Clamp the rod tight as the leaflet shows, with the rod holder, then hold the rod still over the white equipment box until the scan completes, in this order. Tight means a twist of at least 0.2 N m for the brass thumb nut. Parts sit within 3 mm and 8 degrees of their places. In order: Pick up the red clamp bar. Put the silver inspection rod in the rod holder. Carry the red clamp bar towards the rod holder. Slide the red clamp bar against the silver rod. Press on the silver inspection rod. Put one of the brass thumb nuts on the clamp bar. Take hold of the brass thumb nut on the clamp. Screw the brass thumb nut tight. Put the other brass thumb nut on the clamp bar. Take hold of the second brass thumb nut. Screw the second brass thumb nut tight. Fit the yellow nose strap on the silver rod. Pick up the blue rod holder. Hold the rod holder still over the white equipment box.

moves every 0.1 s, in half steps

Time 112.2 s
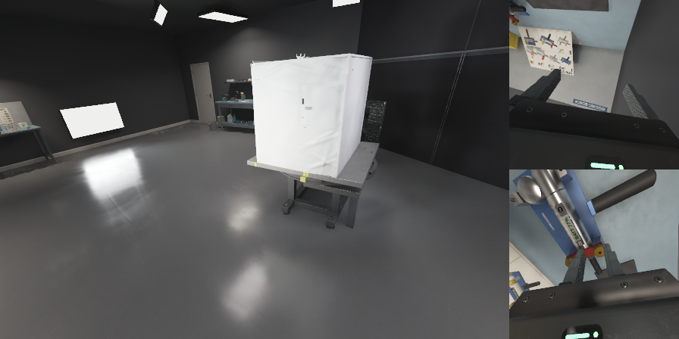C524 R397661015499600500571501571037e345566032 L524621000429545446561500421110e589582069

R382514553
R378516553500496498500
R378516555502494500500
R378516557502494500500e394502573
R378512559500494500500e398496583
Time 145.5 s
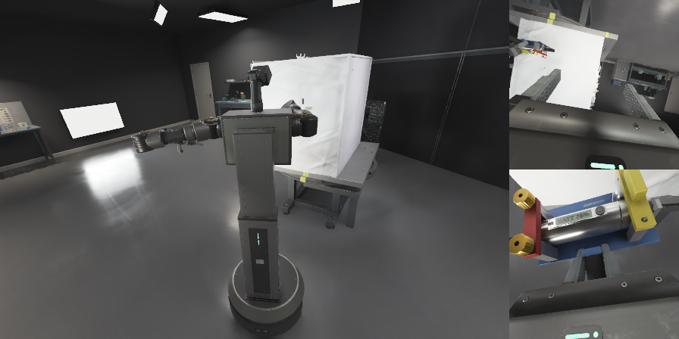C524 R534650663525570567594500465028e558560621 L383615638555545570421500562110e344577525

R500432496e500438498 L500438496e500450500
R500438498e498442500 L500444496e500450500
R500444498e498446500 L500450498e500450500
R500444500e498448500 L500450498e500450500
R500444498e498448500 L502450498e500452502
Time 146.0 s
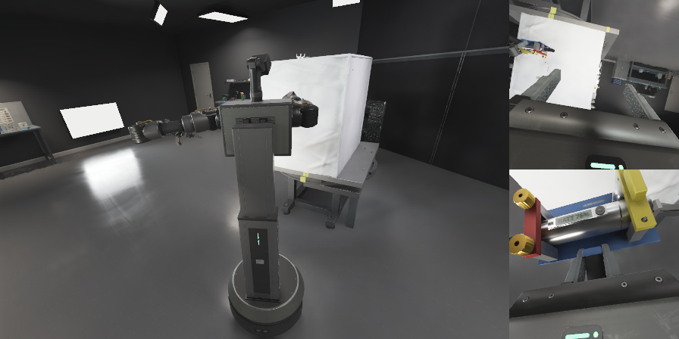C524 R534637663525570567594500465028e558546621 L383601638555545570421500562110e344564525

R500444498e498446500 L502450498e500452502
R500446498e496448500 L500452498e500450502
R500456498e494456500 L500462496e500452502
R500472498e496474500 L500478496e500468498
Re496488500
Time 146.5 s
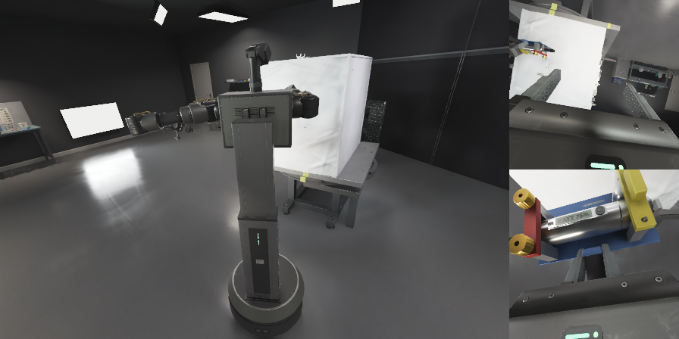C524 R534628663525570567594500465028e558536621 L383592638555545570421500562110e344553525

hold
R498490498
L500496498
hold
hold
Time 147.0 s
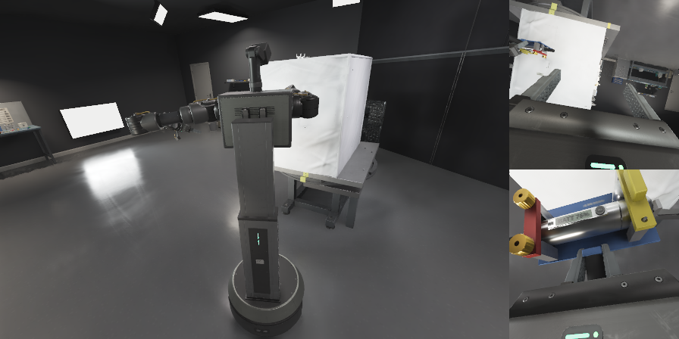C524 R534628663525570567594500465028e558536621 L383592638555545570421500562110e344553526

R500488498
R502480498
R502466498506498498500e498466496
R504452496506496498500e494442492
R506436496506496498500e500430490
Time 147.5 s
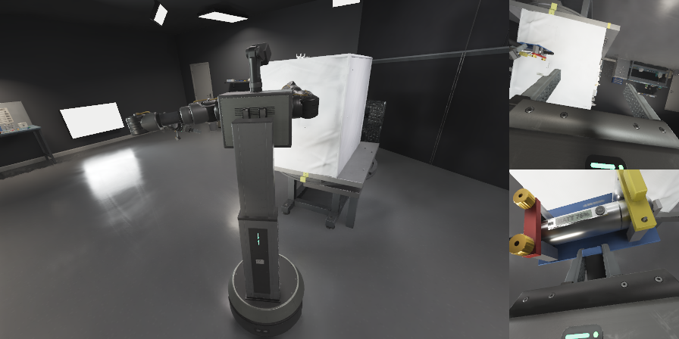C524 R534622663524569568594500467028e558531621 L383592639555545570421500562110e344553526

R508422494506496498500e508424486
R510406494508494500500e507402478
R514394492508494498500e513392470
R516382492508494498500e527392463
R514378490506492498500e539400459
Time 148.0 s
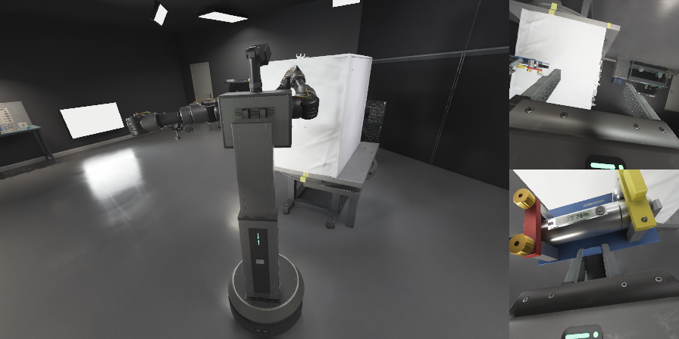C524 R537598661520568570596500472028e562508615 L383592639555545570421500562110e344553526

R512372490508492498500e545402453
R512372490508492498500e545406449
R510374492508492498500e548414443
R510376494508492500500e552422441
R510374494508492500500e552426437
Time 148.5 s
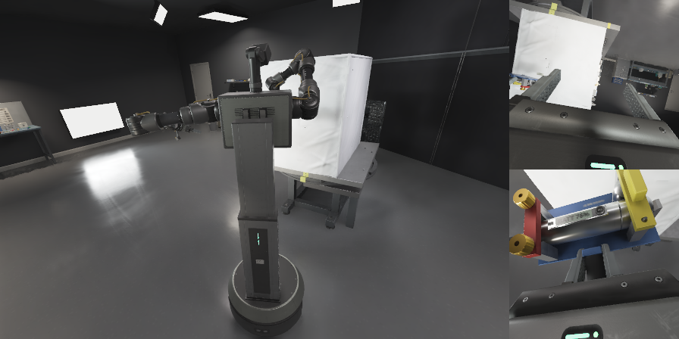C524 R540569659515567573598500480028e575487602 L383592638555545570421500562110e344553526

R512372492508492500500e552432435
R514370492508492500500e552438431
R516372492508492500500e550448431
R514372492508492500500e544454431
R510374492508492500500e536458435
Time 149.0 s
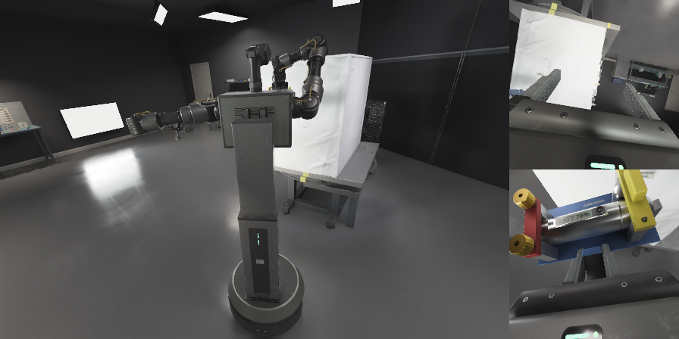C524 R544539658509566575599500488028e588473586 L383592638555545570421500562110e344553526

R510376492510492500500e532464437
R510380492508492500500e526470443
R510380492508492500500e522474445
R510376494508492500500e514474446
R512372492510492500500e507474448
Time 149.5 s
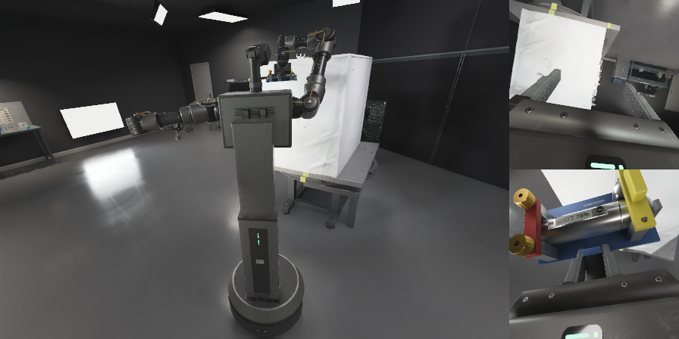C524 R547510657504565576600499495028e595465572 L383592639555545570421500562110e344553526

R510372490510494502500e501474452
R512374490510494502500e495476456
R512374490508492500500e487478460
R512376492508492500500e479478463
R512372492508492500500e469476467
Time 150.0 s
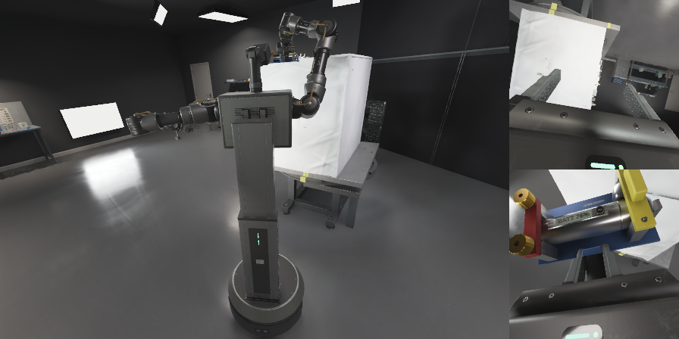C524 R550480655498563578600500503028e592459561 L383592638555545570421500562110e344553526

R510372492510492500500e457474471
R510374490510494500500e445476476
R510378490510494502500e430478484
R510386492508494502500e414482494
R508402496508496502500e412486501
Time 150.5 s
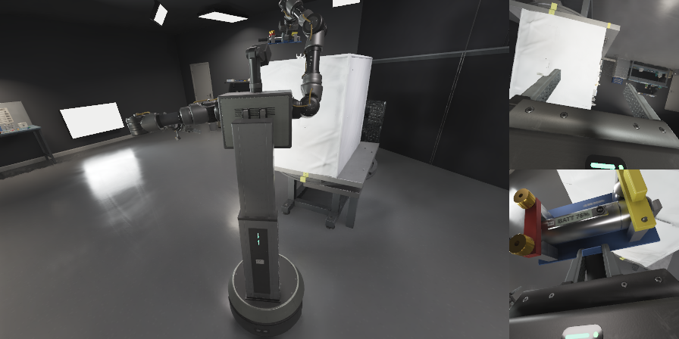C524 R553452653492562578599500511028e576455557 L383592638555545570421500562110e344553526

R510418498508498500500e418494512
R506442498508500500500e442498512
R504460498506500500500e462502509
Re482502503
hold
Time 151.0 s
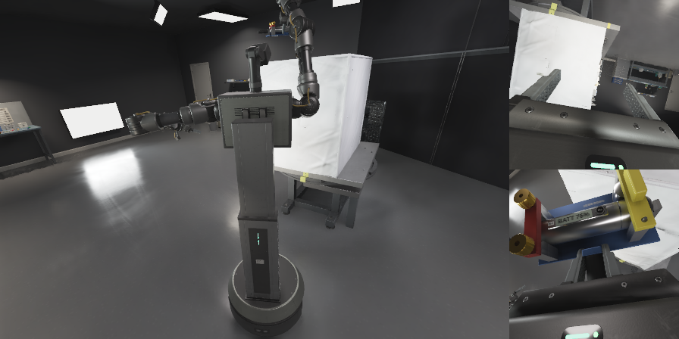C524 R553443654491561579599499512028e561454560 L383592639555545570421500562110e344553526

R502488496506500502500
Re506498498
R498490498e502498500 L498500496
Re500498500
Re502498498
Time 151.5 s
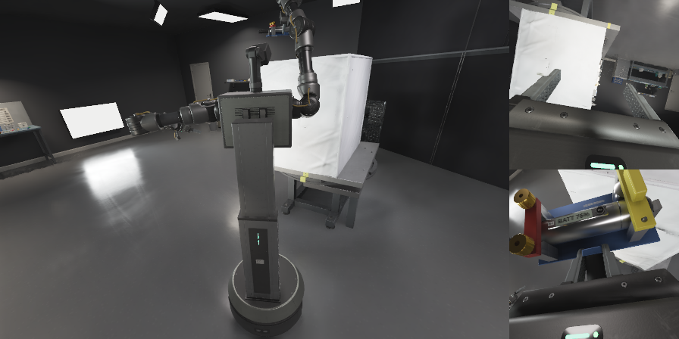C524 R553443654491560579599499512028e561455560 L383592638555545570421500562110e344553525

Re504498496 L498498498
Re504496496
Re504496496 B502500499
Re504496498 B508500497
Re502496498 B517500494
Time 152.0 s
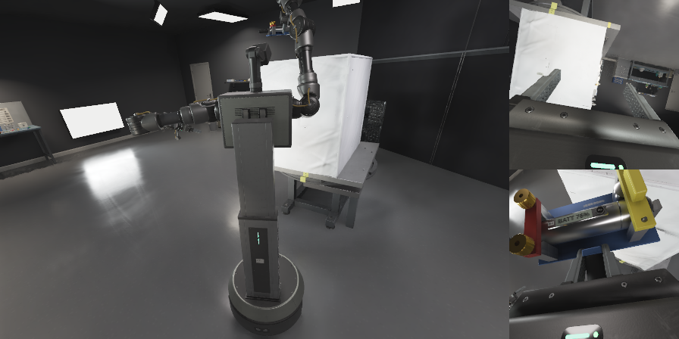C524 R554442654492560580599499511028e561454561 L383592640556545570422500562110e344553527

R502492506e502498498 B526500491
Re502498498 B535500488
Re502498498 B544499485
Re502498496 B552499483
Re502498496 B558499482
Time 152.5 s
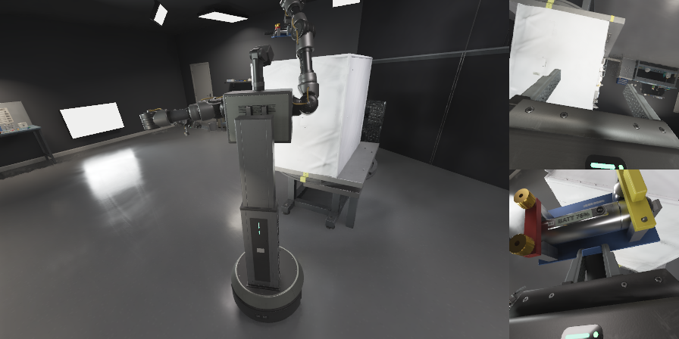C524 R565443674496560580600499506028e567455578 L394592669559545567425500566110e348553554

R502492502504500502500e502496496 B562499481
Re504496496 L502500500 B565499479
Re504496496 B568499478
R500490494506500502500e504498496 B571498477
Re504498496 B570498477
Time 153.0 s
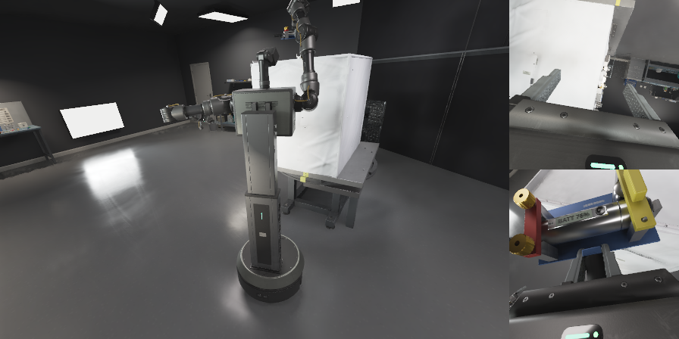C524 R584443704502560580600500498028e578455607 L413592713564545562431500572110e358553601

Re502496496 B568499479
Re502496498 B566499480
Re502496496 B562499479
Re502494496 B557499481
R496486492e500496496 L496498492 B550499485
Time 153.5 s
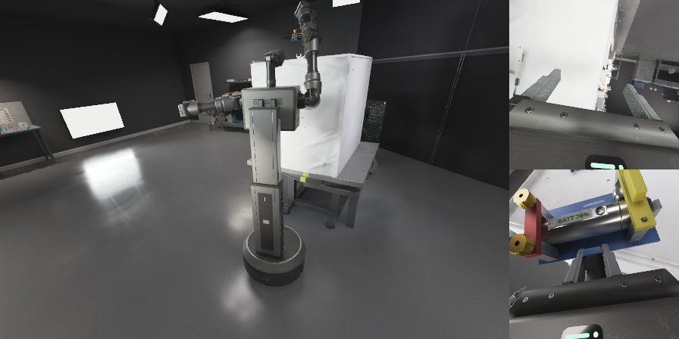C524 R604444731508561579600500490028e590455634 L434593752569546557436500577110e370553645

Re500496496 L496496490 B544499486
Re502496496 B535499489
Re502496496 B526500493
Re502496496 B517500496
Re502496496
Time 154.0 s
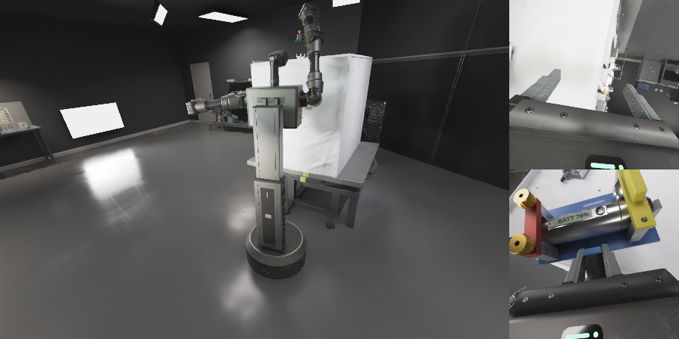C524 R614444742510561579599500487028e598455648 L444593768570546554439500579110e378553667

Re502496496
Re502496496 L494496490
Re502496496
Re502496496
Re502496496
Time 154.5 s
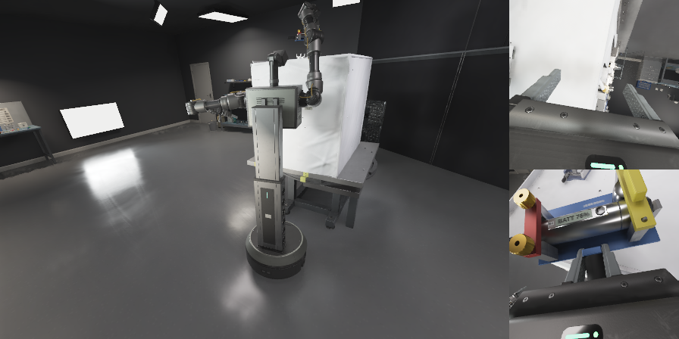C524 R613443740510560579599500487028e598455648 L443592767570545555439500579110e378553667

Re502496498
Re502496496
Re500496496
Re500496496
Re502496496
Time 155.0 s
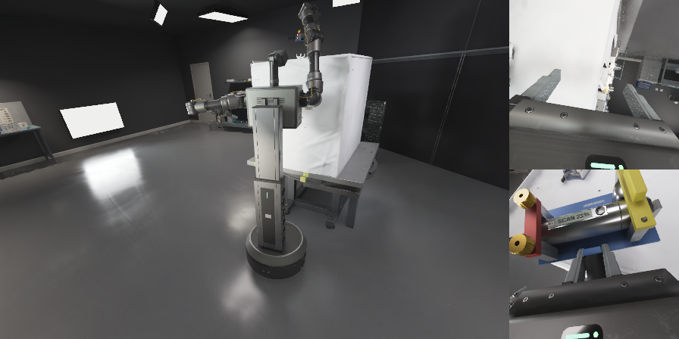C524 R613443740510560579599500487028e598455648 L444592767570545555439500579110e378553667

R498494496
R500496498
hold
hold
hold
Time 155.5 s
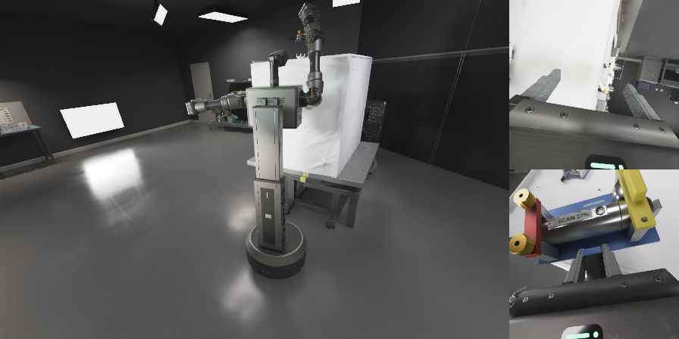C524 R613444741510560579599500487028e599454647 L444592767570545554439500579110e378553667

hold
hold
hold
hold
hold
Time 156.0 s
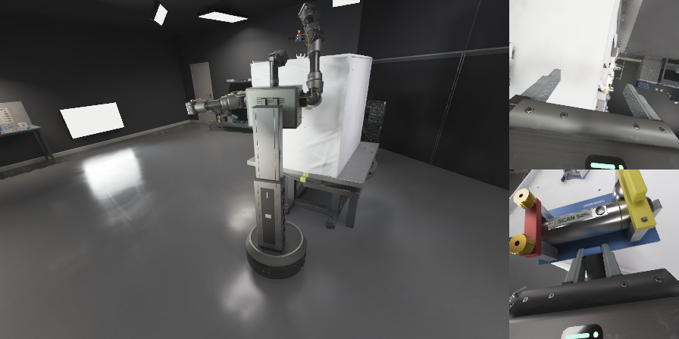C524 R613444740510560579599500487028e599454647 L444592767570545555439500579110e378553667

hold
hold
hold
hold
hold
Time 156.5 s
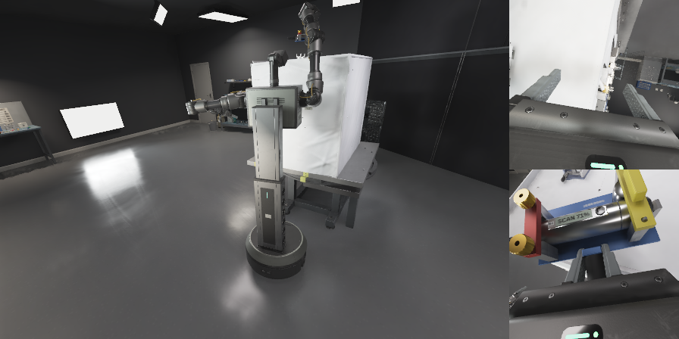C524 R613444740510560579599500487028e599454647 L444592767570545555439500579110e378553667

hold
hold
hold
hold
hold
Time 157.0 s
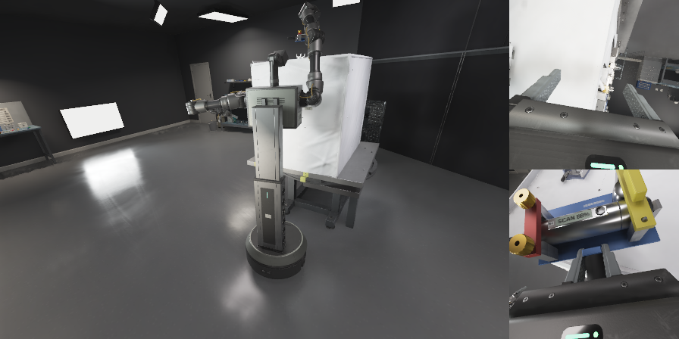C524 R613444740510560579599500487028e599454647 L444592767570545555439500579110e378553667

hold
hold
hold
hold
hold
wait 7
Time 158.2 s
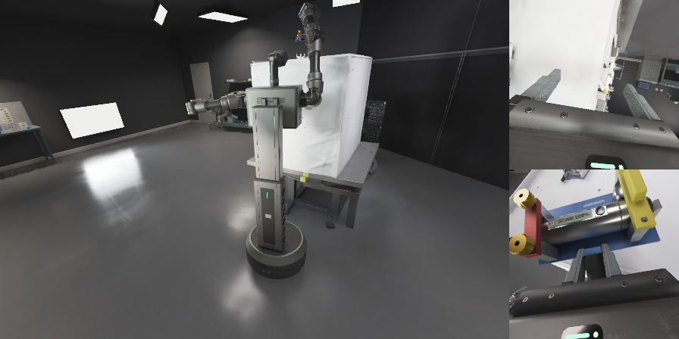C524 R613444740510560579599500487028e599454647 L444592767570545555439500579110e378553667

B497500496
B490500489
B483500479
R498486484 B475501470
L500494490 B468501461
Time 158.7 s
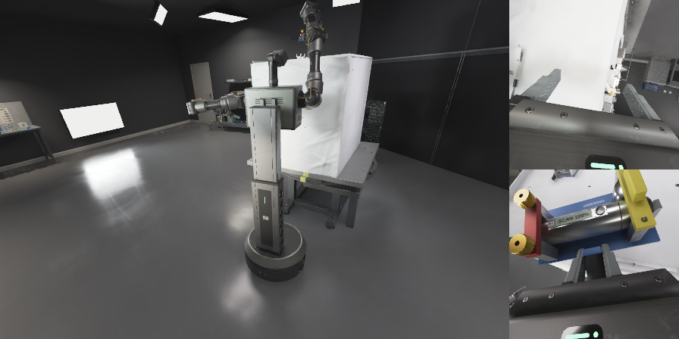C524 R618444727516561578598500480028e597454637 L451593766574546549445500583110e378553669

R501484482 B461502455
B455502447
B449503440
R492488494 B444503435
B440504429
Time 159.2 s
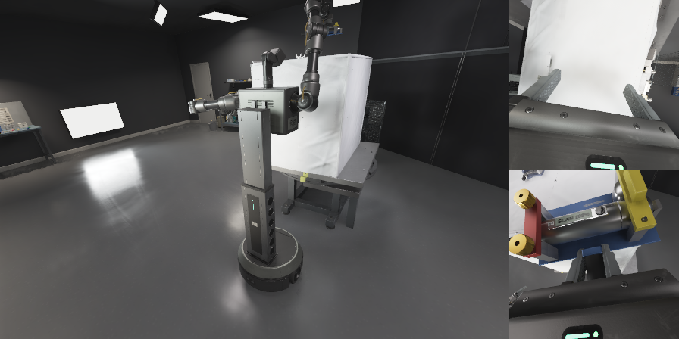C524 R626444681532560573591500459028e587454600 L471592755583546532464500593110e379553677

L496498496 B436504425
R494486492 B433505421
L496498496 B431505419
B430506416
R490486500504500498500 B431506419
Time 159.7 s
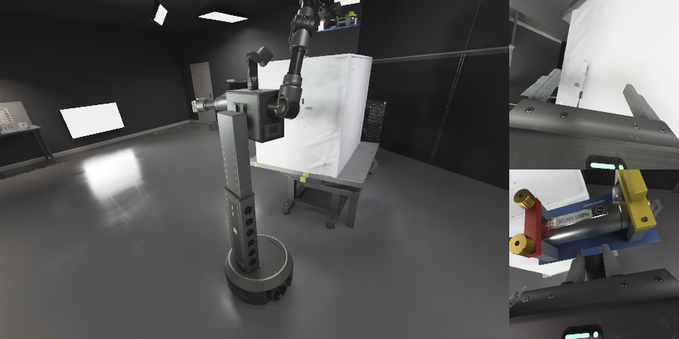C524 R620444616553560560575500434028e559454552 L495592734589545506494500600110e383553687

B430506419
B432505422
B434505424
B437505426
B441504431
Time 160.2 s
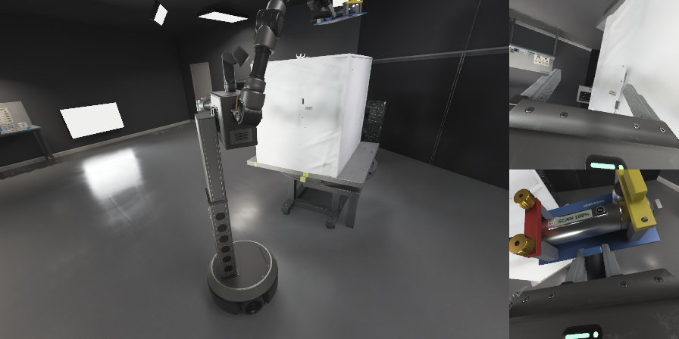C524 R594444559568560542552500415028e518454515 L509592708587545480523500597110e390553696

B446504438
B451503443
B457503450
L498502506 B463502458
B470502466
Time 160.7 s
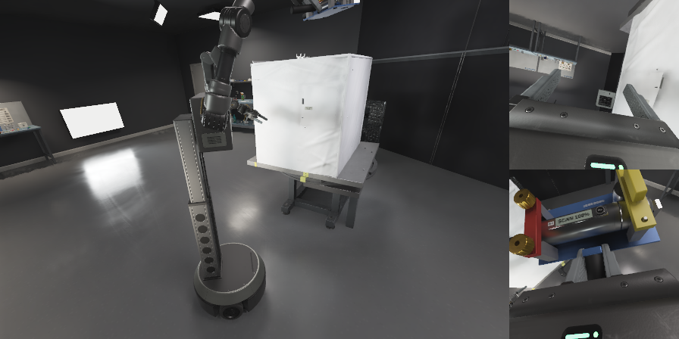C524 R569444526575560528535500406028e483454497 L515592689581545463541500591110e396553700

R502492506 B477501474
B485501484
R506492506 L500502502 B493501492
hold
L502502504
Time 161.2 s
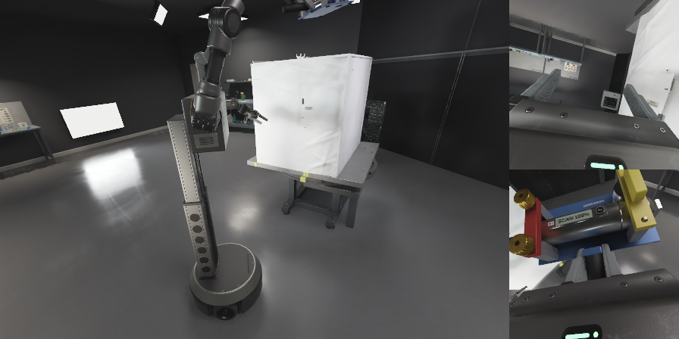C524 R563444521576560525531500405028e473454494 L514592685580545460545500589110e396553701

R504492502
hold
hold
hold
hold
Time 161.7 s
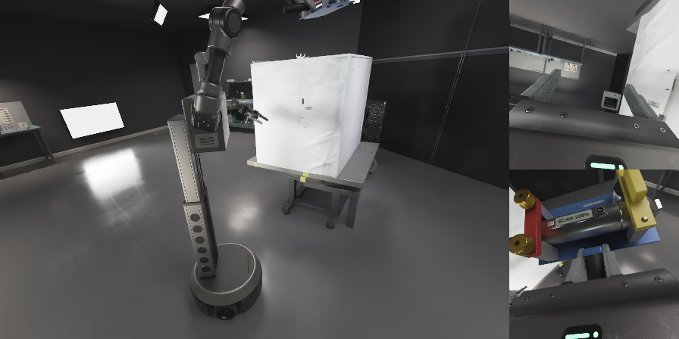C524 R563444520576560525531500405028e473455494 L515592685579545460545500589110e397553701

hold
hold
hold
R494496498 B500500500
R494502498
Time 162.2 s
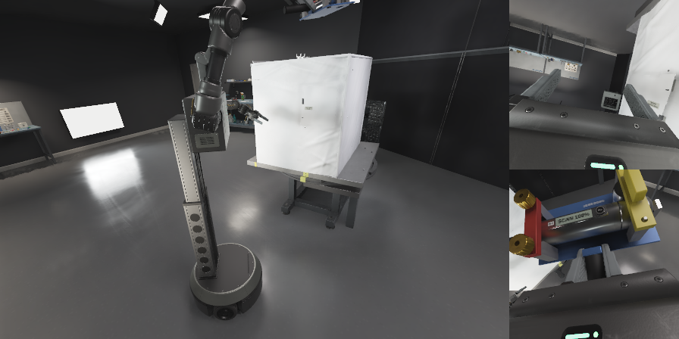C524 R564445520576560524530500405028e473454493 L516592685579545459545500589110e397553701

R494510498e497498470
R498528502502502498500e498498446
R502548506e502498420
R504570510502502496500e515502398
R502588510504502496500e525514397
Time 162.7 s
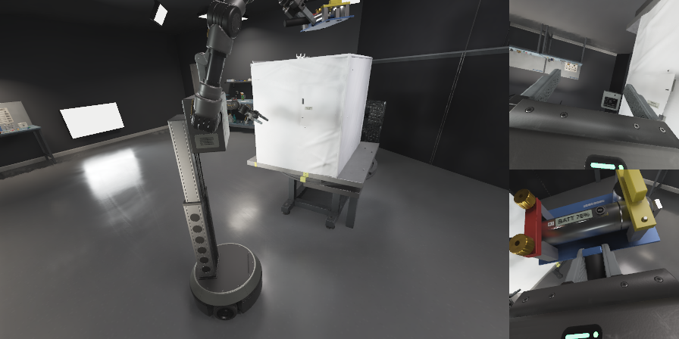C524 R565458522576561521527500404028e474455478 L515592685579545459545500589110e397554701

R498604508504504498500e533520407
R496610508504504498500e536524425
R498614510502504498500e538526441
R500614514502502498500e539528457
R502610514502502500500e541526471
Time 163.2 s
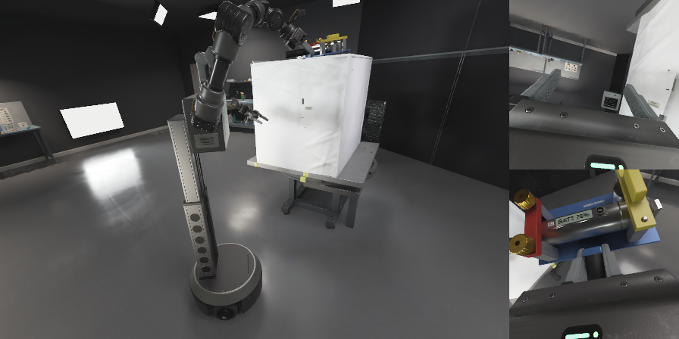C524 R566488524577562518523501403028e483462461 L515592685579545460545500589110e397553701

R502610512502504500500
R502610510502506498500
R502608510500506498500
R502610510500504498500
R502612510500504500500e546528515
